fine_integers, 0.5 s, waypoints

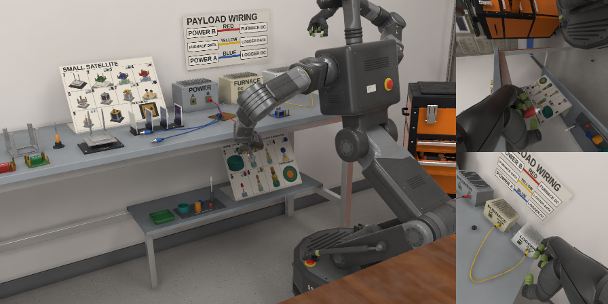R 448 -233 1113, 0 0 -100, 100 0 0, 19, tips 16 23 107, 17 70 107, 6 43 74, -10 40 66, -21 39 59. L 330 307 708, 78 -9 -62, 16 99 6, 12, tips 17 -27 107, 17 -66 108, 7 -44 69, -10 -40 61, -22 -40 54. Base. Camera -1069 1425 1341, 76 -56 -33, -60 -80 -4
44781,-23300,111319,-22213,-22198,-75,1854,1642,2305,10702,1707,6979,10725,641,4339,7389,-965,4018,6556,-2112,3892,5923,33032,30689,70795,2117,22328,-156,1244,1717,-2745,10665,1732,-6614,10774,653,-4366,6913,-989,-3999,6149,-2159,-4035,5442,0,0,0

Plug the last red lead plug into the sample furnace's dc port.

44802,-23292,111311,-22206,-22192,-67,1856,1640,2313,10701,1708,6966,10719,642,4340,7400,-970,4005,6530,-2163,3960,5872,33416,30587,70762,2789,22827,-739,1289,1702,-2737,10659,1713,-6664,10764,653,-4353,7365,-988,-3971,6576,-2117,-3864,5810,16,0,-4
